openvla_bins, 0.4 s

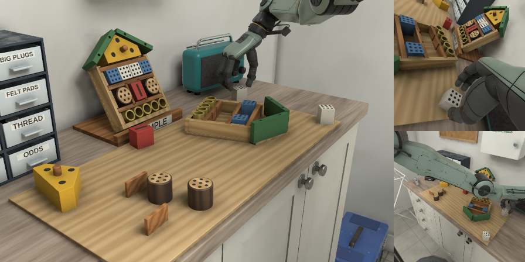R 137 -155 1348, 0 92 40, -92 15 -35, 53, tips 19 20 148, 31 92 150, 8 92 150, -13 48 80. Base. Camera 469, 0 -92 -40

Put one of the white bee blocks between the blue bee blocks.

129 134 129 128 128 128 116 128 128 128 128 128 128 128 128 128 128 128 128 128 128 128
